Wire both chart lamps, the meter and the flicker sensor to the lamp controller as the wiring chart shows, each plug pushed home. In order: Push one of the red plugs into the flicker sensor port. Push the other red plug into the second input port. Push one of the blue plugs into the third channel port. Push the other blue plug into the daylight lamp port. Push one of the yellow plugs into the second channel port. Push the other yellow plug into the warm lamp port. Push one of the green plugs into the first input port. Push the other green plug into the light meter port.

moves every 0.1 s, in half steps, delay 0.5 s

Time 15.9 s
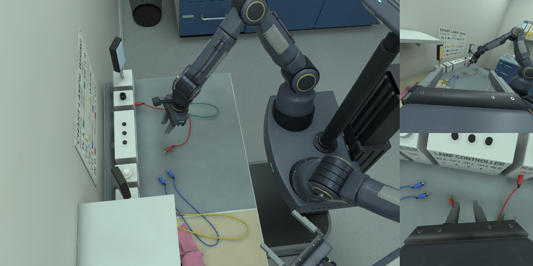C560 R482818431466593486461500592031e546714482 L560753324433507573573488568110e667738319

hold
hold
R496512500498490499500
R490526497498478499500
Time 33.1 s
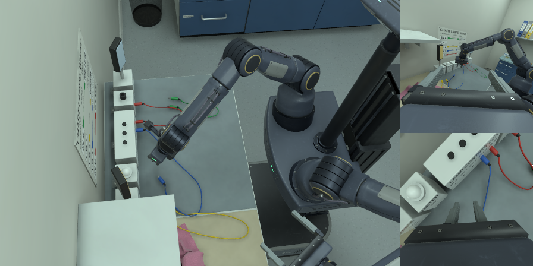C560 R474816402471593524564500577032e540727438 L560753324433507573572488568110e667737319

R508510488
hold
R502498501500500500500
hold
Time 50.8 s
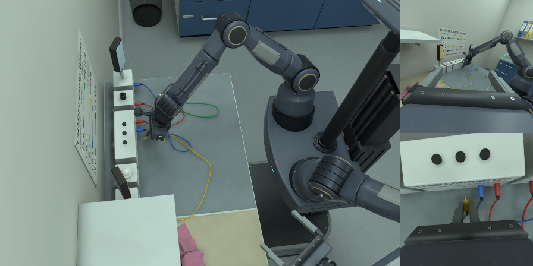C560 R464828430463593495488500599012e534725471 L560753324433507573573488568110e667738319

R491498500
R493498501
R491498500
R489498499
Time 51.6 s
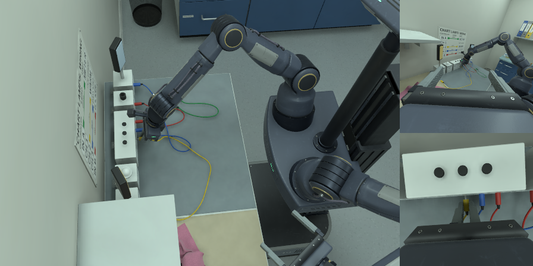C560 R458828429464593496487500599012e531729471 L560753324433507573573488568110e667738319

hold
R489498499
R496498500
R504498502
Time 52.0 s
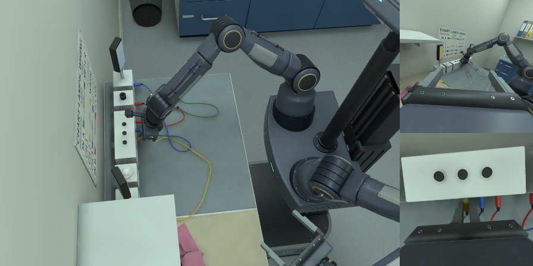C560 R457828429465594496487499599012e530730471 L560753324433507574573488568110e667738319

R504498500498500504500
hold
hold
R504498500500500500520
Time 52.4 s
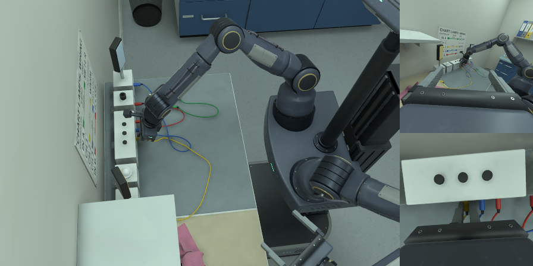C560 R456828429465593496487500599012e530731470 L560753324433507573573488568110e667738319

hold
hold
hold
hold
R501498503
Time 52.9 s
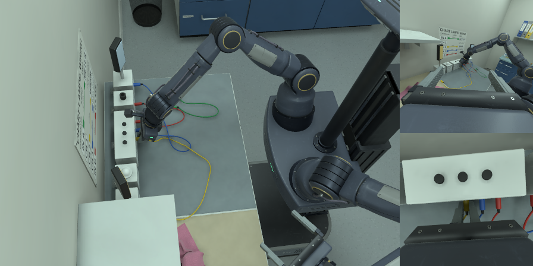C560 R456828429463593496488500599012e530730470 L560753324433507573572488568110e667738319

hold
R501498503
hold
hold
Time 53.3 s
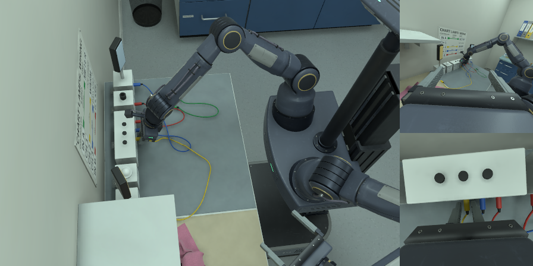C560 R457828429463593496488500599032e530730470 L560753324433507573573488568110e667738319

R512478503e508488515
R526456501e520472518
R538438490e532456507
R549438468500502500500e536454489
R548456432499506502500
R545482402499508502500
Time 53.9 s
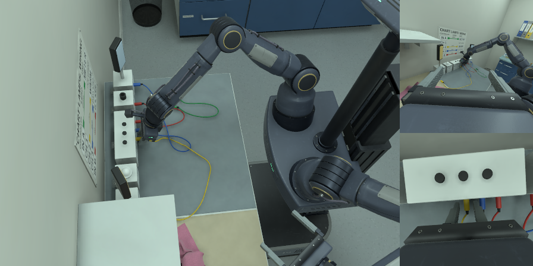C560 R457828429464593496488500599032e531729471 L560753324433507573573488568110e667738319

R539498381499510502500
R537502382501510503500
R538502385501508503500
R538502385498508504500
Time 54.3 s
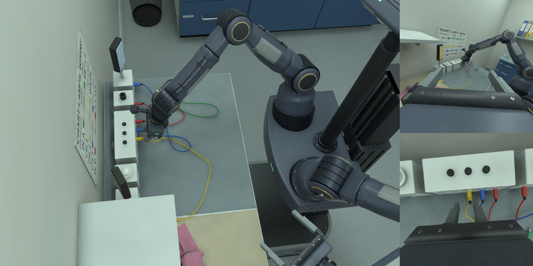C560 R466815422463593496489500599032e537720469 L560753324433507574573488568110e667737319

R538502385498510504500e512530415
R537504382500510504500
R535506386501508503500
R536508393499506502500
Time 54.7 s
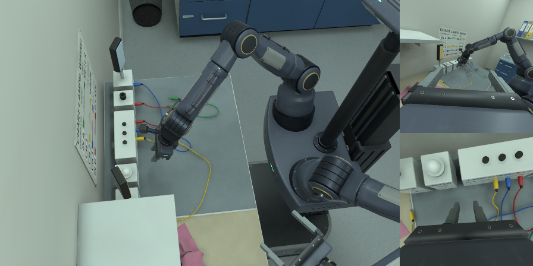C560 R473816400461592499495499600032e539722450 L560753324433507573572488568110e667737319

R531516413499506502500
R527522431
R519524451499502502500
R513518468
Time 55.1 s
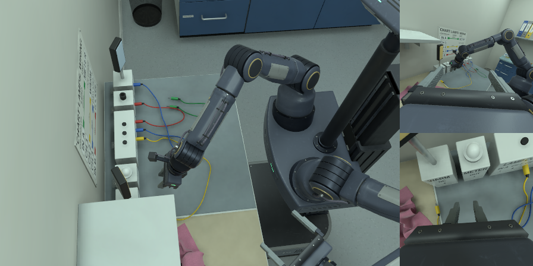C560 R480816376459591501502499600032e542729432 L560753324433507573572488568110e667738320

R507512486
hold
hold
hold
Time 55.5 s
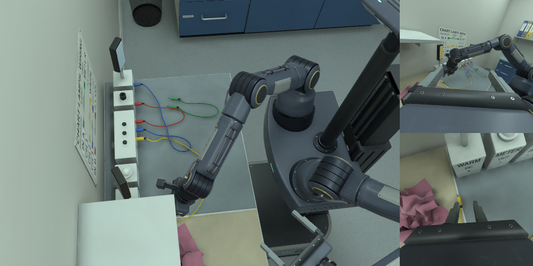C560 R486820358459591503506499600032e546738419 L560753324433507573572488568110e667737320

R495510502500490500500
R488524503498480499500
R484538506498474499500
R482540505499472502500
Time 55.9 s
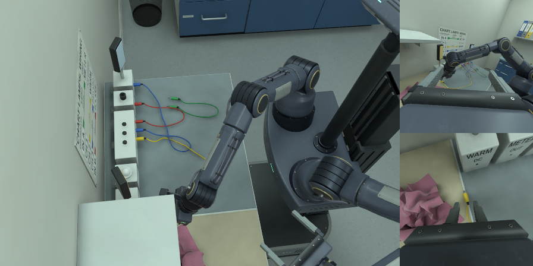C560 R487823355458591503506500600032e546740417 L560753324433507573573488568110e667737320

R485538504500478500500
R490528502500488500500
R495520502
R497514501
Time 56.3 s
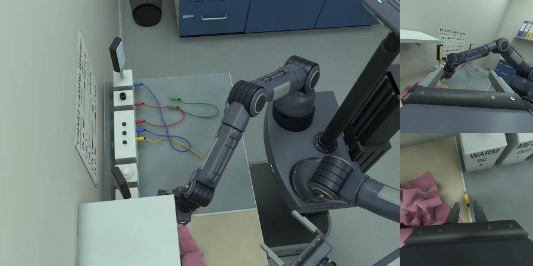C560 R484827355459591497495500600032e543741419 L560753324433507573573488568110e667737320

R499506502
hold
hold
R501500503500500500468
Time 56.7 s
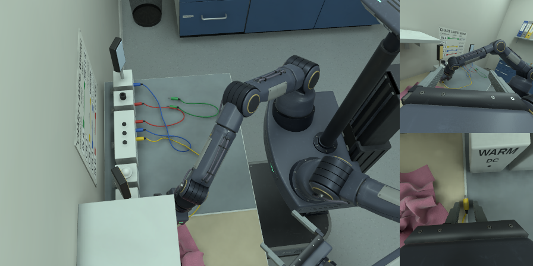C560 R482834355459591493484500599032e541745420 L560753324433507573573488568110e667738320

hold
hold
hold
hold
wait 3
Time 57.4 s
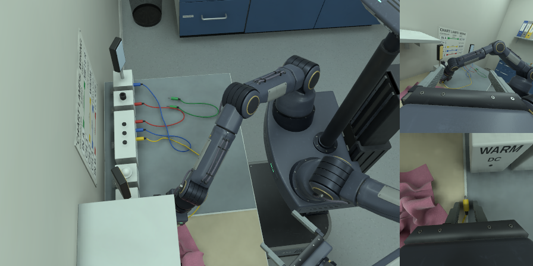C560 R482835355459591493484500599032e540746420 L560753324433507573573488568110e667738319

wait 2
R512480508500502500500
R522458515500504500500
R528436525e513440528
R527434540500504500500e511436541
R498460555500502500500
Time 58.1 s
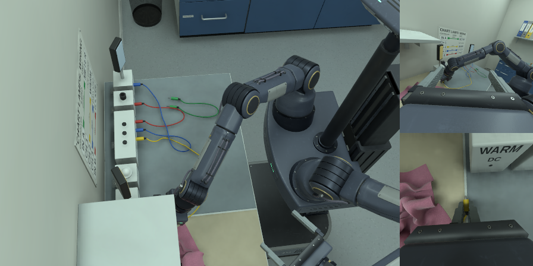C560 R482835355459591493484500599012e540746420 L560753324433507573573488568110e667738320

R467496560
R443518541
R438522513500502500500
R447518499
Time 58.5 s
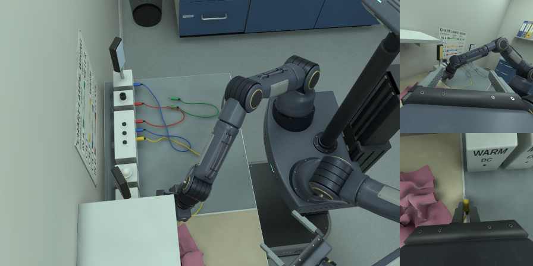C560 R486826359459591494486500599012e543735425 L560753324433507574573488568110e667737319

R461512497499502502500
R480504499
hold
hold
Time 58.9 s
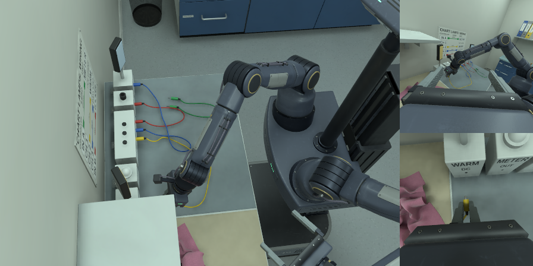C560 R478825368459591494486500599012e538737430 L560753324433507573573488568110e667738320

hold
R491498500499500497500
R479498499500498496500
R478500500
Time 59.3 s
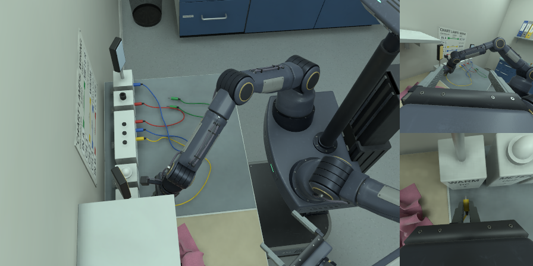C560 R471828367458591495488500599012e536741429 L560753324433507573572488568110e667738320

R484498501
R491498500
R491498500
R491498500
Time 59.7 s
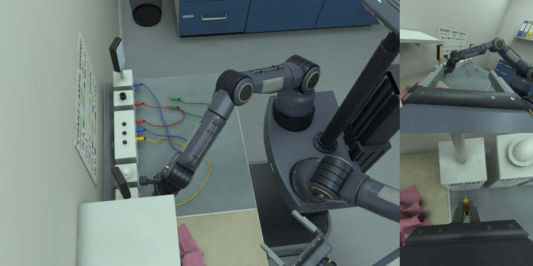C560 R469828367460591495487500599012e535744429 L560753324433507573573488568110e667738320

R488498501
R487498500
R485498499
R481500498
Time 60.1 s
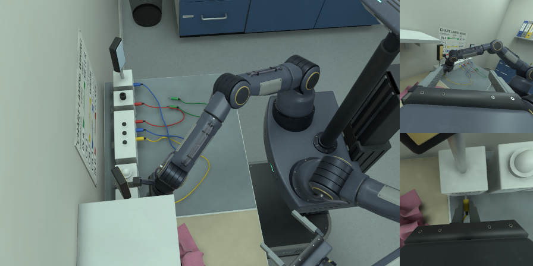C560 R466828367460592495487500599012e534746428 L560753324433507573573488568110e667738320

R479500499
hold
hold
R496500500
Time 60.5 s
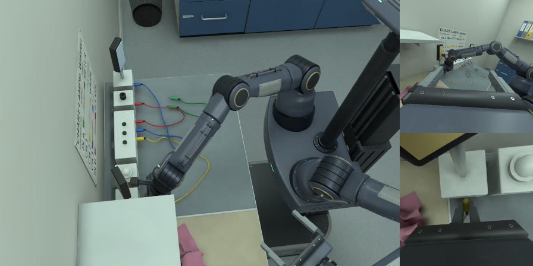C560 R465828366461592495487500599012e533749428 L560753324433507573573488568110e667738319

R504500502
hold
hold
R504498502
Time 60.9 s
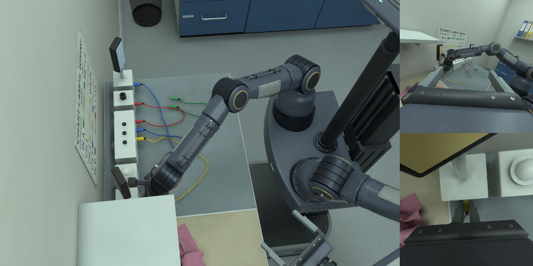C560 R464828366461592495487500599012e533750427 L560753324433507573573488568110e667738319

hold
R504498502500500500520
hold
hold
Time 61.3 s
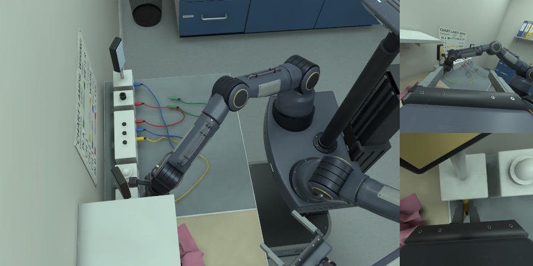C560 R464828366460591495487500599012e533748428 L560753324433507573573488568110e667738319

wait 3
R501498503
hold
hold
R512478503
R525456508
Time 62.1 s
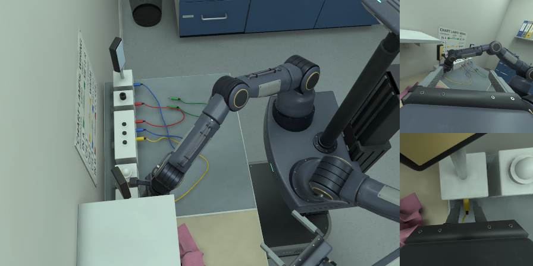C560 R464828366460591495487500599032e533748428 L560753324433507573573488568110e667738320

R537438520500502500500
R542438542500504500500
R539454576500508500500
R534476605501510498500e515424576
R527496619501512498500e510440580
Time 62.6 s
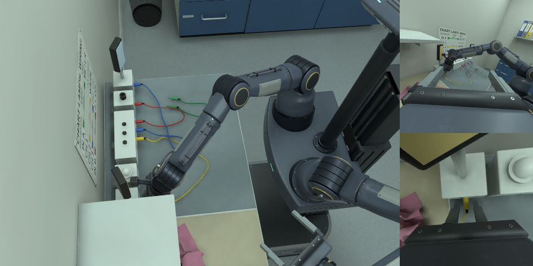C560 R466824367460591495487500599032e535744429 L560753324433507574573488568110e667738320

R523500627499512497500e516444578
R524502629499514497500e522448575
R525500623501514498500e523456569
R526502626501512498500
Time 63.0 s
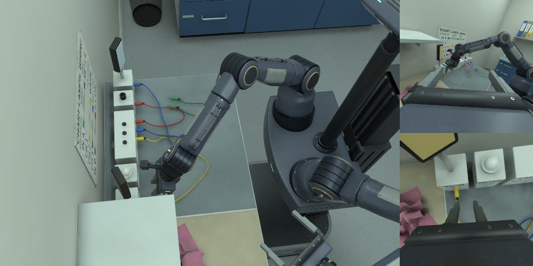C560 R474815380460591497492500600032e539728440 L560753324433507574573488568110e667738319

R524502625501512498500
R524502625501512498500
R524500625501512498500
R525500623501512498500
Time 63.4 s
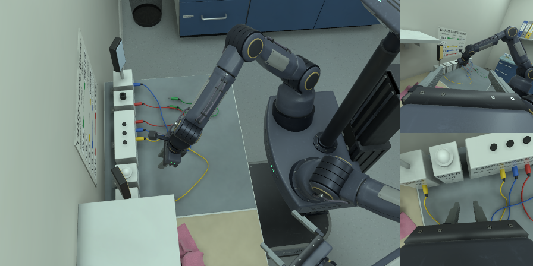C560 R479815406460592500501501600032e543717456 L560753324433507574573488568110e667738319

R524502620501514498500
R523506618501512498500
R523510613501512498500
R521516594500508500500
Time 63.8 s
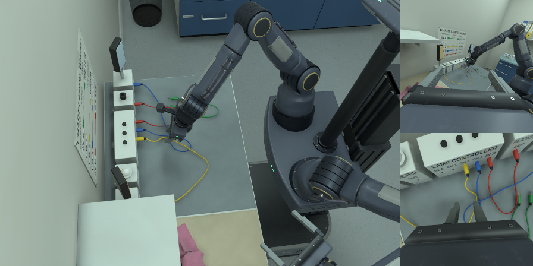C560 R484816435461592504510501599032e549710470 L560753324433507574573488568110e667738319

R516522572500506500500
R514524553
R510520536500504500500
R507512519
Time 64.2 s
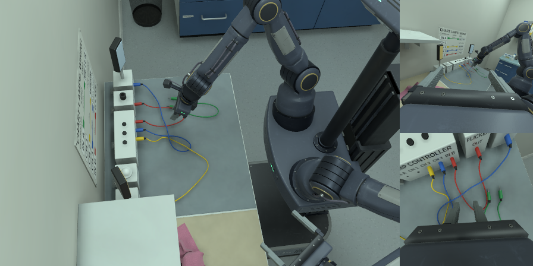C560 R489817456463593507518500598032e556706481 L560753324433507574573488568110e667738319

hold
hold
hold
hold
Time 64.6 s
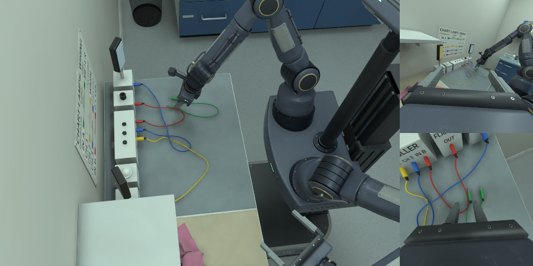C560 R491822468463593508521500598032e557706484 L560753324433507573573488568110e667738319

hold
R500500500
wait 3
R481506511500494500492
R461514521500488500500
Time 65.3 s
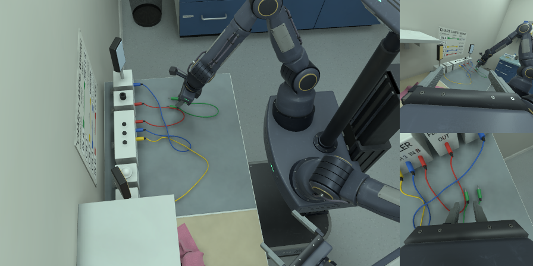C560 R492822468463593508522500598032e556706484 L560753324433507573573488568110e667738319

R446522529500484500500
R441526531500482500500
R452530526500486500500
R468532516500492500500
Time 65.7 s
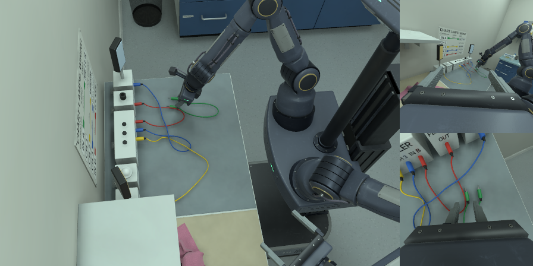C560 R490823469463593508520500598032e555707485 L560753324433507573573488568110e667738319

R483530503
R490528497
R496518489
R501506480
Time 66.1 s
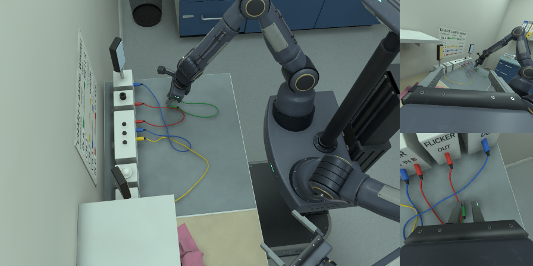C560 R479828474463593504509500600024e548714491 L560753324433507573572488568110e667738319

R513500482e501496489
R526500488
R534500494
R535498497
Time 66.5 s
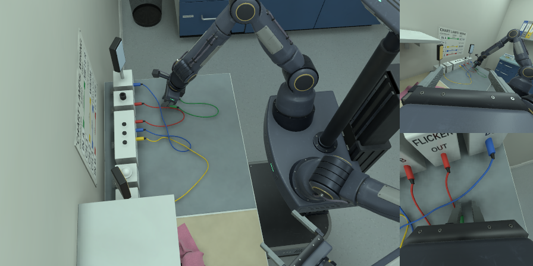C560 R476834474463593503508500600024e543718489 L560753324433507573572488568110e667738319

R534498499
R531498500
R521500499
hold
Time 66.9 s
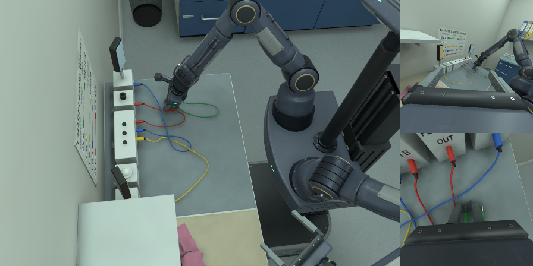C560 R480834471463593503508500600024e544716486 L560753324433507573573488568110e667738319

hold
R501502503
R504506502
hold
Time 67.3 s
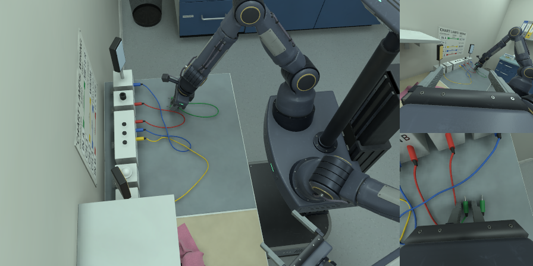C560 R486834470463593503508500600024e546713483 L560753324433507573573488568110e667738319

R502502501
hold
R502502501500500500476
hold
hold
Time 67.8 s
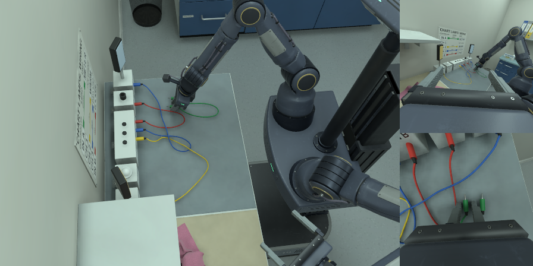C560 R486835470462593503508500600024e546714482 L560753324433507573573488568110e667738319

hold
hold
hold
hold
hold
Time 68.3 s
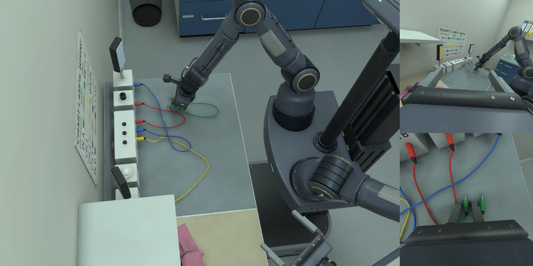C560 R486835470462593503508500600024e546714482 L560753324433507573573488568110e667738319

hold
hold
hold
hold
R500480500500496500500
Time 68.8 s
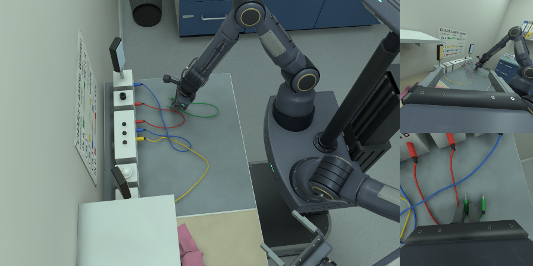C560 R486835470462593503508500600010e546714482 L560753324433507573573488568110e667738319

R500456491500492500500
R496436471498488499500
R492432447498486499500
R487454421500488500500
R483480397
R480498388500498500500
R480500384
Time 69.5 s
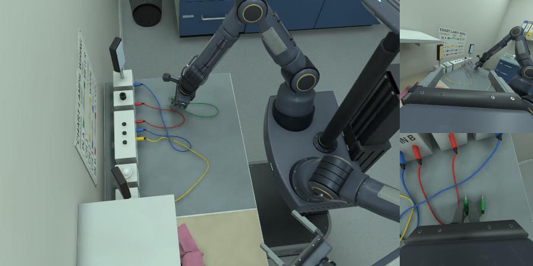C560 R486829468462593502505500600010e550711487 L560753324433507574573488568110e667738319

R482502385499498502500
R482502385e467526435
R478504389499496502500e467532440
R472508400500496500500
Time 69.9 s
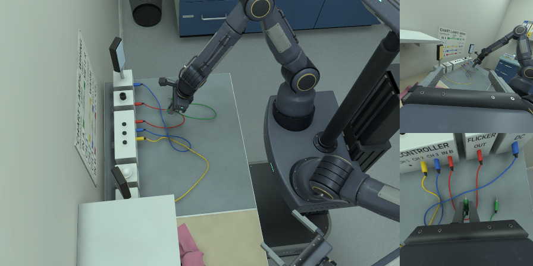C560 R483822451463593499498500600010e548711480 L560753324433507573572488568110e667738319

R465516421500492500500
R457520446499490502500
R459522474497490501500
R469518492497492501500
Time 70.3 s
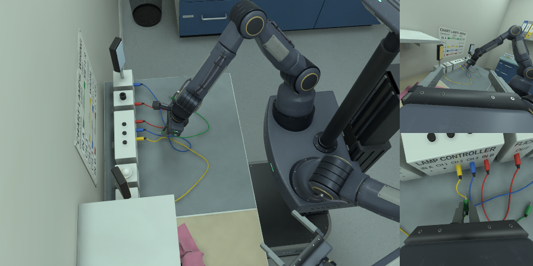C560 R478822427462593499497500600010e541716466 L560753324432507573572488568110e667737319

R482510500499494502500
hold
hold
hold
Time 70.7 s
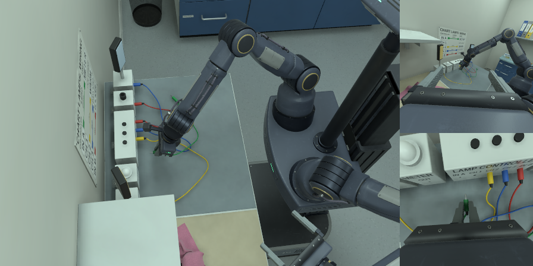C560 R470826412463593497491500600010e535725459 L560753324433507573572488568110e667737319

hold
hold
hold
hold
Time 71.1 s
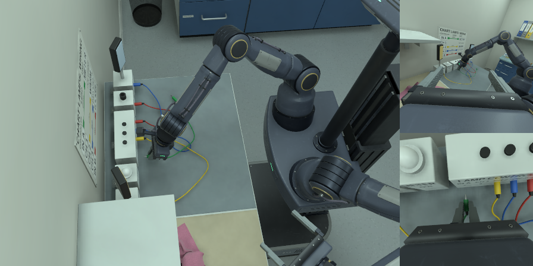C560 R467828411462592495488500599010e533727459 L560753324433507573573488568110e667737319

hold
R490498502
R478498500
R479498499
R485498499
R491498500
R491498500
R491498500
R488498501
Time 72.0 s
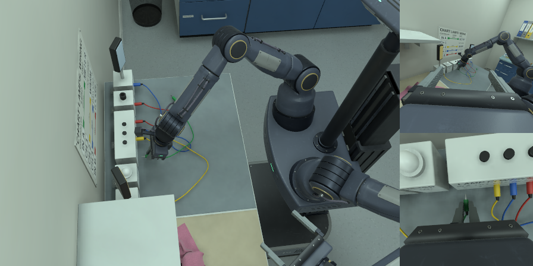C560 R464828411462592495488500599010e532729459 L560753324433507573573488568110e667737319

R488498501
R487498500
R484498501
R484498501
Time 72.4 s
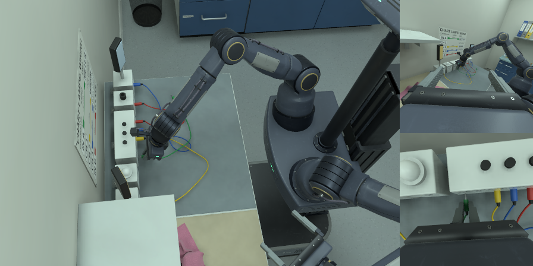C560 R461828410462593495488500599010e531730459 L560753324433507573573488568110e667737319

R482498500
R479498501
R482498500
hold
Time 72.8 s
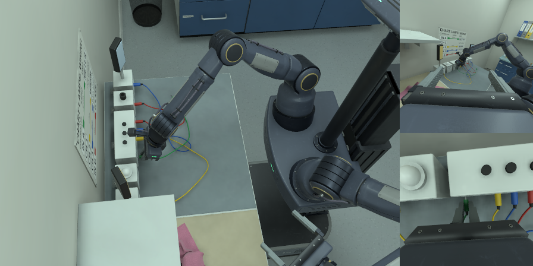C560 R460828410463593496488500599010e530732459 L560753324433507573573488568110e667737319

R495498502
R503498504
R505498504
hold
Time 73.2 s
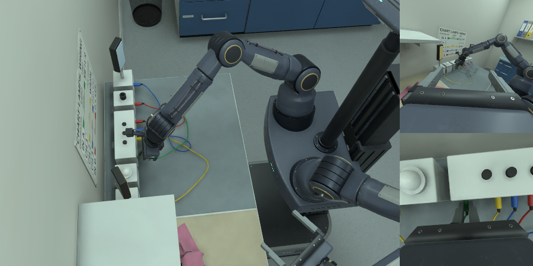C560 R458828410464593496488500599010e529733458 L560753324433507573573488568110e667737319

hold
R503498504500500500521
hold
hold
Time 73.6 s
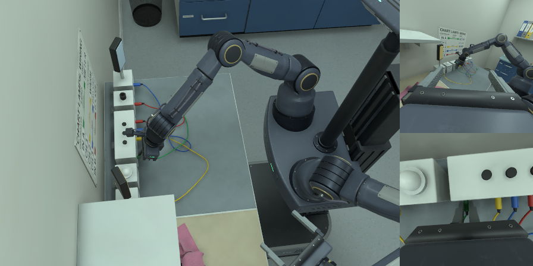C560 R458828410462592495488500599010e529732458 L559753324433507573572488568110e667737319

hold
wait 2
R502498501
hold
hold
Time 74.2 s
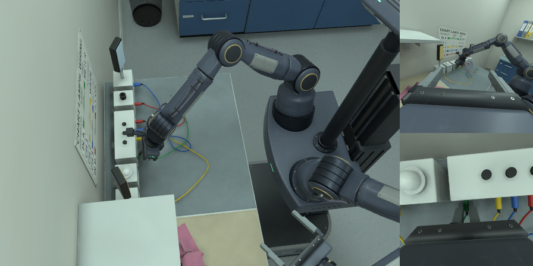C560 R459828410462592495488500599026e530732459 L560753324433507574573488568110e667737319

hold
R512480503
R522462506
R535444515500504500500
R544440528500510500500
R546452557500526500500
